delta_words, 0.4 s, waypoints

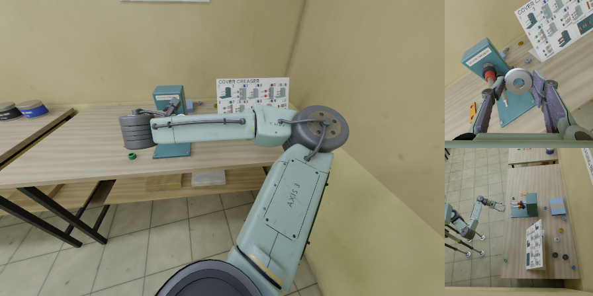R -157 283 490, 9 42 90, 86 42 -28, 52. Base. Head -12 40. Camera 504, 0 64 76, 100 0 0

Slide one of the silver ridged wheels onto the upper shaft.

R left 41 down 29 near 12 tipaway 15 ccw 12 tipright 17 close 8
